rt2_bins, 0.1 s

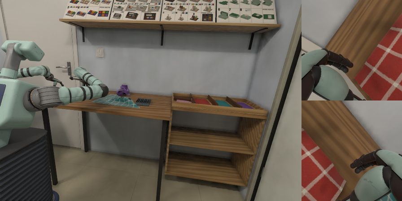R 655 -131 858, 1 0 -100, 100 6 1, 75, tips 12 -5 105, 18 84 105, 4 83 105. L 660 139 852, 3 -1 -100, -97 24 -3, 76, tips 12 5 105, 18 -84 105, 3 -84 105. Base. Camera -499 -850 1158, 95 13 -27, 15 -99 6

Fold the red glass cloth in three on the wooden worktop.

0 131 129 124 128 129 125 0 128 127 128 128 129 128 128 129 128 130 126 125 129 130 141 0 128 130 127 128 127 128 128 127 128 128 128 128
